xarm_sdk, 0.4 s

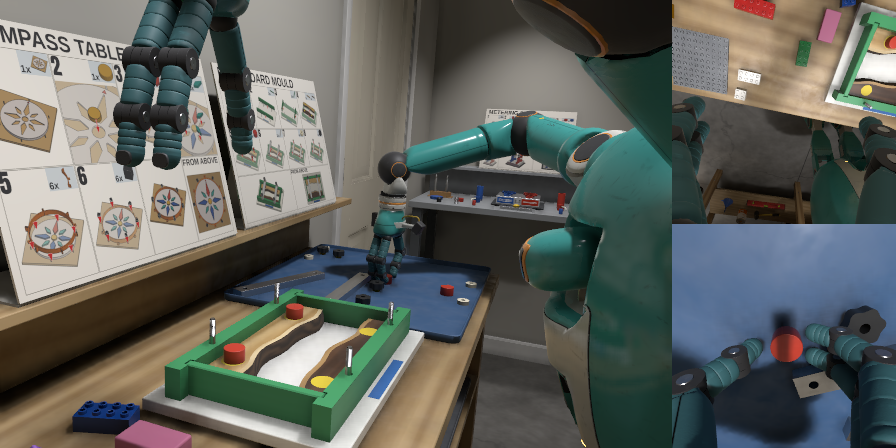R 411 -470 886, 0 0 -100, 42 91 0, 36, tips 0 -27 145, 12 26 146, -12 26 147. L 470 337 1199, 0 0 -100, 0 -100 0, 126, tips 0 75 145, 12 -74 147, -12 -74 147. Base. Camera 298 702 1218, 19 -96 -19, -98 -20 5
right.set_servo_cartesian([410.6, -470.2, 885.6, -179.8, 0.2, 155.0])
right.set_gripper_position(243)
right.move_thumb(0.0, -27.1, 145.2)
right.move_index(11.5, 26.0, 146.4)
right.move_middle(-11.5, 26.1, 146.8)
left.set_servo_cartesian([469.9, 336.8, 1199.4, 180.0, -0.1, 0.2])
left.set_gripper_position(850)
left.move_thumb(0.0, 75.1, 145.4)
left.move_index(11.5, -74.1, 146.5)
left.move_middle(-11.5, -74.1, 146.5)
base.move(0.0, 0.0, 0.0)

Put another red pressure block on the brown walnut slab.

right.set_servo_cartesian([410.6, -470.2, 885.9, -179.8, 0.2, 155.0])
right.set_gripper_position(181)
right.move_thumb(0.0, -23.2, 145.2)
right.move_index(11.5, 21.0, 146.4)
right.move_middle(-11.5, 20.1, 146.8)
left.set_servo_cartesian([469.9, 336.5, 1199.2, 180.0, 0.0, 0.2])
base.move(-0.1, -0.2, 0.0)
